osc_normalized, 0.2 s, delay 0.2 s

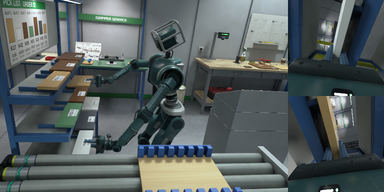R 661 -322 977, 99 16 -2, 2 0 100, 18. L 600 320 757, 98 -21 -1, -1 0 -100, 18. Base. Camera 444 1503 1580, -16 -92 -37, -99 14 8

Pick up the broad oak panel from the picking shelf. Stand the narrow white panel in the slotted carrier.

[-0.177, 0.004, 0.183, 0.006, 0.063, -0.029, 0.85, -0.106, 0.002, 0.156, -0.013, 0.159, 0.086, 0.86, 0.000, 0.000, 0.000]
